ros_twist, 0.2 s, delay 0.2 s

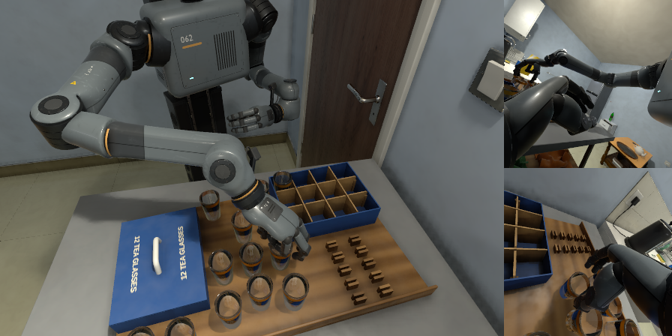R 659 -134 107, 0 1 -100, 90 44 1, 63, tips 17 7 123, 27 86 124, 6 86 124, -13 40 66. L 245 -11 148, -42 -89 -15, -76 44 -47, 15, tips 17 -31 123, 25 -63 124, 6 -63 124, -14 -63 121. Camera 916 -343 627, -64 37 -68, 54 84 -5

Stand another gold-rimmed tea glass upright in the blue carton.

right_twist: {linear: {x: -0.004, y: 0.003, z: -0.021}, angular: {x: 0.00, y: 0.00, z: 0.00}}
right_gripper: {position: 0.060}
right_thumb: {thumb_x: 0.000, thumb_y: 0.017, thumb_z: 0.000}
right_index: {index_x: -0.004, index_y: -0.018, index_z: 0.000}
right_middle: {middle_x: 0.000, middle_y: -0.013, middle_z: 0.000}
right_ring: {ring_x: 0.000, ring_y: 0.000, ring_z: 0.000}
left_twist: {linear: {x: 0.000, y: 0.000, z: 0.000}, angular: {x: 0.00, y: 0.00, z: 0.00}}
left_gripper: {position: 0.016}
left_thumb: {thumb_x: 0.000, thumb_y: 0.000, thumb_z: 0.000}
left_index: {index_x: 0.000, index_y: 0.000, index_z: 0.000}
left_middle: {middle_x: 0.000, middle_y: 0.000, middle_z: 0.000}
left_ring: {ring_x: 0.000, ring_y: 0.000, ring_z: 0.000}
